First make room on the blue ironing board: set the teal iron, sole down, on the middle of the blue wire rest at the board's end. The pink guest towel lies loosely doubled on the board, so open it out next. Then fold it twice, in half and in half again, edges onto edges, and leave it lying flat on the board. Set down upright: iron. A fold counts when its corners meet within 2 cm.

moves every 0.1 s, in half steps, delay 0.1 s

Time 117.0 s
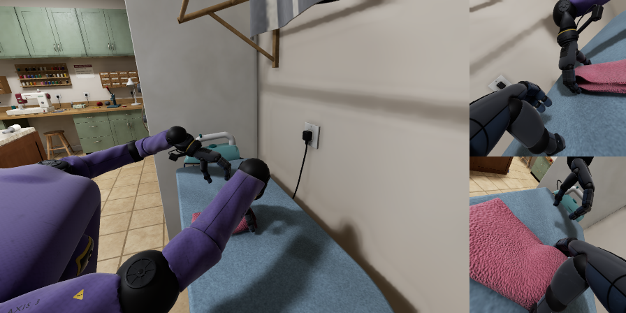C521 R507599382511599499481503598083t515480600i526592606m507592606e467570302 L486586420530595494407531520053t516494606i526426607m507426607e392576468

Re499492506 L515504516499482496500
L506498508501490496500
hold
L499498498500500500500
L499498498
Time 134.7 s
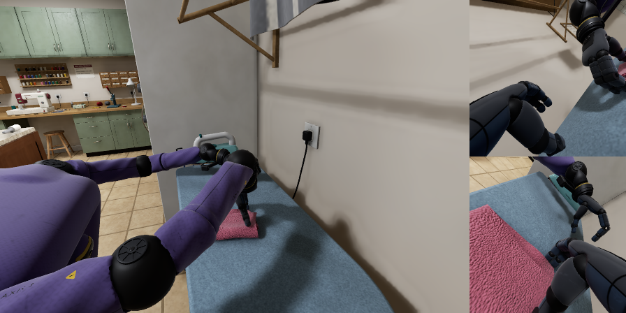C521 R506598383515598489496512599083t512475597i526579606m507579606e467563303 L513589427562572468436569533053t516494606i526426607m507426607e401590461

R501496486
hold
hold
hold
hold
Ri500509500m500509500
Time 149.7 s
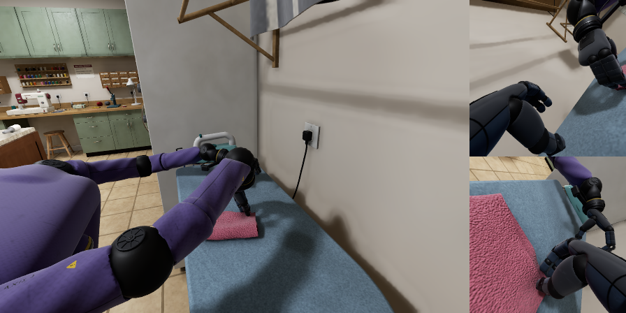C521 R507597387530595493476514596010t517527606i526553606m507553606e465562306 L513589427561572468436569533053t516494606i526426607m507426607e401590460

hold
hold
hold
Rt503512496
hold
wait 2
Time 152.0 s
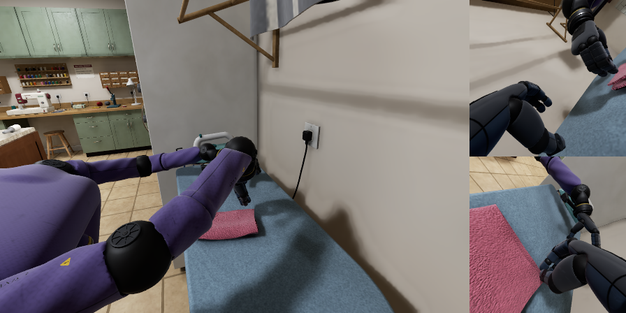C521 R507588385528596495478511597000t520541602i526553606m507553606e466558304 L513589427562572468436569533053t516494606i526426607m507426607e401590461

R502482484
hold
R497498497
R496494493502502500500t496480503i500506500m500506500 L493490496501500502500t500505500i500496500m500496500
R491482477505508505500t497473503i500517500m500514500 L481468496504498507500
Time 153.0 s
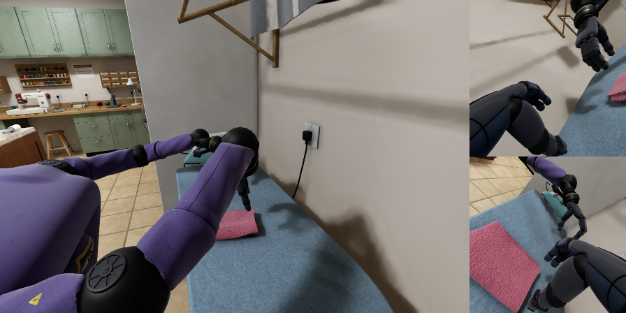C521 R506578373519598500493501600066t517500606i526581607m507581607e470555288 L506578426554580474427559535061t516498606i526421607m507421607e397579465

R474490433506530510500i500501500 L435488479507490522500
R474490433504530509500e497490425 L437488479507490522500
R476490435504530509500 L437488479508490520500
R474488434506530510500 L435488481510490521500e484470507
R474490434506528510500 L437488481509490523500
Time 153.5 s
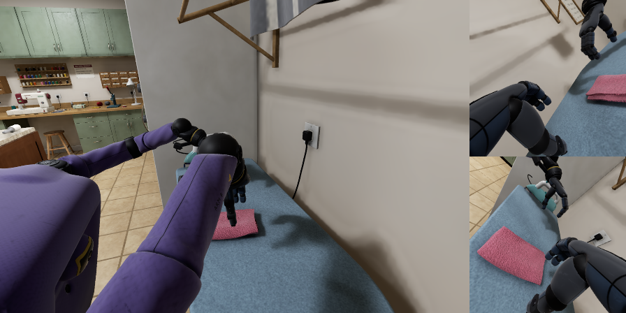C521 R500575356511599501521497598071t517497605i526584606m507584606e470554265 L489575422539591485414542530062t516498606i526421607m507421607e389571469

R476488435506528510500 L437488481507490522500
R476488435504530509500 L437490481507490522500
R478490444504526509500 L444490483506490518500
R487494468503514505500 L470492489504494509500
hold
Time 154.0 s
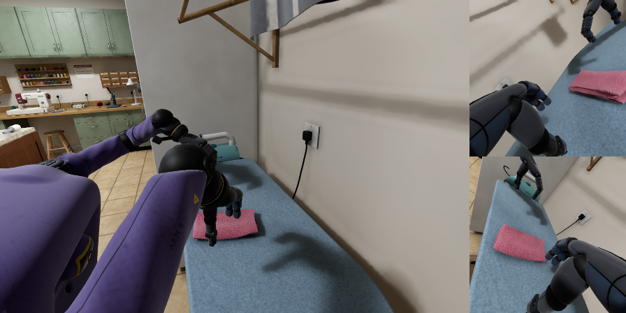C521 R493573339503600505546494588071t517497605i526584606m507584606e465554247 L472573418522597495405523523062t516498606i526421607m507421607e386564470

R498498500
L498498500
hold
hold
hold
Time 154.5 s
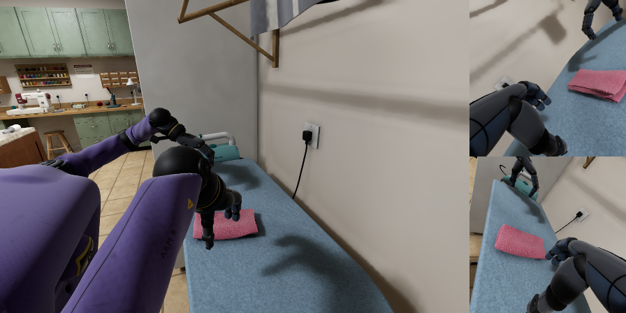C521 R493573338503600505548494588071t517497605i526584606m507584606e464554246 L471573417521598495405521523062t516498606i526421607m507421607e386564470

hold
hold
hold
hold
hold
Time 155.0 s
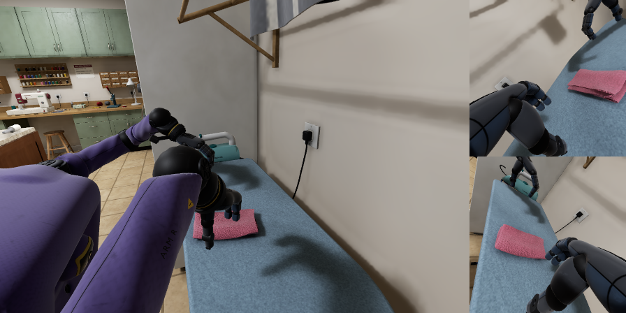C521 R493573338503600505548494588071t517497605i526584606m507584606e464554246 L471573417521598495405521523062t516498606i526421607m507421607e386564470

hold
hold
hold
hold
hold
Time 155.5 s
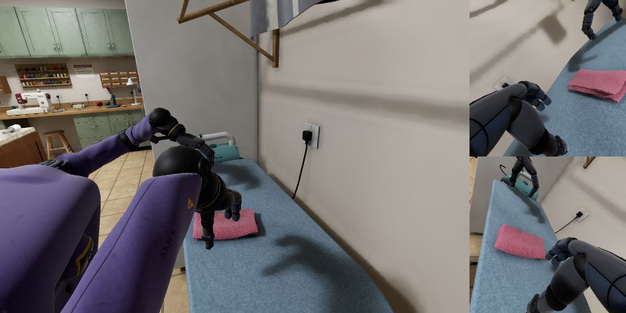C521 R493573338503600505548494588071t517497605i526584606m507584606e464554246 L471573417521598495405521523062t516498606i526421607m507421607e386564470

done
